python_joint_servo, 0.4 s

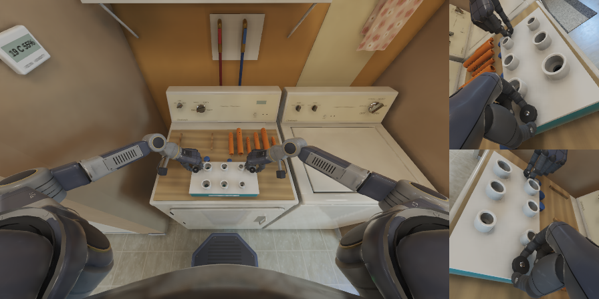R joints 59 62 -106 91 88 -48 -47, 433 -133 990, 0 0 -100, 28 96 0, 12, tips 15 28 124, 15 67 126, 6 43 67, -10 40 59, -21 40 54. L joints 56 67 -108 87 100 -48 -61, 436 140 989, 1 0 -100, -12 99 0, 12, tips 15 -29 124, 15 -68 125, 7 -44 67, -10 -40 60, -21 -40 54. Torso joints 776. Base. Head 0 55. Camera 105 0 1626, 57 0 -82, 0 -100 0
right.servo_j([1.036, 1.075, -1.856, 1.596, 1.528, -0.829, -0.821])
right.gripper.move(0.012)
right.move_thumb(0.015, 0.028, 0.124)
right.move_index(0.015, 0.067, 0.126)
right.move_middle(0.006, 0.043, 0.067)
right.move_ring(-0.010, 0.040, 0.059)
right.move_little(-0.021, 0.040, 0.054)
left.servo_j([0.971, 1.163, -1.893, 1.520, 1.743, -0.841, -1.073])
left.gripper.move(0.012)
left.move_thumb(0.015, -0.029, 0.124)
left.move_index(0.015, -0.068, 0.125)
left.move_middle(0.007, -0.044, 0.067)
left.move_ring(-0.010, -0.040, 0.060)
left.move_little(-0.021, -0.040, 0.054)
torso.move(0.776)
base.move(0.000, 0.000, 0.000)
head.move(0.000, 0.959)

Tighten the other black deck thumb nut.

right.servo_j([1.222, 0.823, -1.895, 1.830, 0.666, -0.883, 0.169])
right.gripper.move(0.000)
right.move_thumb(0.017, 0.039, 0.121)
right.move_index(0.016, 0.056, 0.123)
right.move_middle(0.006, 0.043, 0.064)
right.move_ring(-0.010, 0.041, 0.057)
right.move_little(-0.021, 0.041, 0.052)
left.servo_j([0.755, 1.160, -1.786, 1.259, 1.908, -1.227, -1.647])
left.gripper.move(0.000)
left.move_thumb(0.016, -0.040, 0.122)
left.move_index(0.016, -0.057, 0.123)
left.move_middle(0.007, -0.044, 0.064)
left.move_ring(-0.010, -0.041, 0.057)
left.move_little(-0.021, -0.041, 0.052)
head.move(-0.002, 0.959)
